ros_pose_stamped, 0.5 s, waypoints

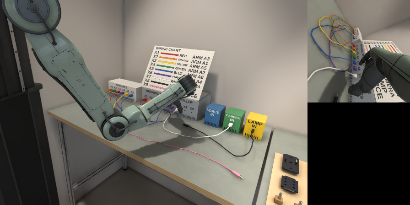R 375 541 111, 14 52 -84, -75 61 25, 57, tips 20 2 149, 20 104 149, 8 53 90, -14 48 79. Base. Camera 514 -430 493, -24 90 -36, 96 27 4
pose: {position: {x: 0.3751, y: 0.5410, z: 0.1113}, orientation: {x: -0.380, y: 0.881, z: 0.220, w: 0.176}}
gripper: {position: 0.0570}
thumb: {thumb_x: 0.0199, thumb_y: 0.0021, thumb_z: 0.1487}
index: {index_x: 0.0199, index_y: 0.1040, index_z: 0.1493}
middle: {middle_x: 0.0077, middle_y: 0.0525, middle_z: 0.0895}
ring: {ring_x: -0.0136, ring_y: 0.0484, ring_z: 0.0792}
base: {forward: 0.0000, left: 0.0000, turn_left: 0.000}

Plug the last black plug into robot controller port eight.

pose: {position: {x: 0.4281, y: 0.5272, z: 0.0894}, orientation: {x: -0.160, y: 0.971, z: 0.170, w: 0.054}}
gripper: {position: 0.0297}
thumb: {thumb_x: 0.0215, thumb_y: 0.0208, thumb_z: 0.1323}
index: {index_x: 0.0228, index_y: 0.0837, index_z: 0.1306}
middle: {middle_x: 0.0074, middle_y: 0.0522, middle_z: 0.0892}
ring: {ring_x: -0.0136, ring_y: 0.0483, ring_z: 0.0786}
